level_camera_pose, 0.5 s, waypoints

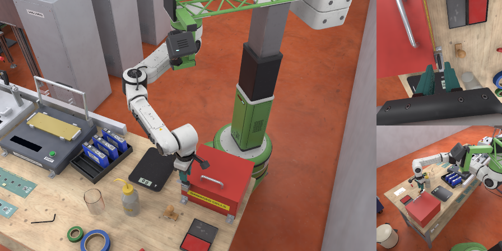R -14 1060 748, 0 100 0, -42 0 -91, 24. Camera 1271, 0 72 69, 100 0 0
R497765437500600500458500409024

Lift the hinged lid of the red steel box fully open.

R497750437
